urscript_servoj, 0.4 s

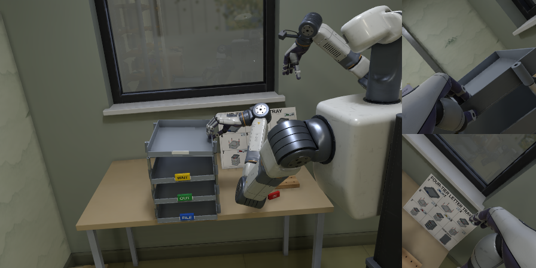R joints 95 12 -50 81 51 -112 50, 609 -46 503, 0 0 -100, 100 0 0, 96, tips 15 -12 123, 21 106 124, 4 106 125, -13 107 122, -28 104 102. L joints 36 7 -23 103 -65 -111 48, 571 322 298, 16 61 -78, -25 -74 -63, 1, tips 15 -38 124, 20 -55 126, 5 -52 124, -12 -52 121, -28 -60 109. Torso joints 704. Base. Camera -579 564 761, 92 -16 -36, -20 -98 -8
servoj([1.6618, 0.2137, -0.8773, 1.4126, 0.8960, -1.9508, 0.8682]) # right
rq_move(0) # right
set_thumb([0.015, -0.012, 0.123]) # right
set_index([0.021, 0.106, 0.124]) # right
set_middle([0.004, 0.106, 0.125]) # right
set_ring([-0.013, 0.107, 0.122]) # right
set_little([-0.028, 0.104, 0.102]) # right
servoj([0.6313, 0.1194, -0.3954, 1.7969, -1.1284, -1.9413, 0.8336]) # left
rq_move(252) # left
set_thumb([0.015, -0.038, 0.124]) # left
set_index([0.020, -0.055, 0.126]) # left
set_middle([0.005, -0.052, 0.124]) # left
set_ring([-0.012, -0.052, 0.121]) # left
set_little([-0.028, -0.060, 0.109]) # left
set_torso([0.704])
set_base([0.000, 0.000, 0.0000])

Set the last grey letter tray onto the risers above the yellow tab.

servoj([1.6614, 0.2144, -0.8770, 1.4139, 0.8961, -1.9511, 0.8686]) # right
servoj([0.6179, 0.1225, -0.4033, 1.7942, -1.1379, -1.9332, 0.8479]) # left
rq_move(255) # left
set_thumb([0.018, -0.064, 0.113]) # left
set_index([0.020, -0.040, 0.120]) # left
set_middle([0.005, -0.048, 0.122]) # left
set_ring([-0.012, -0.048, 0.119]) # left
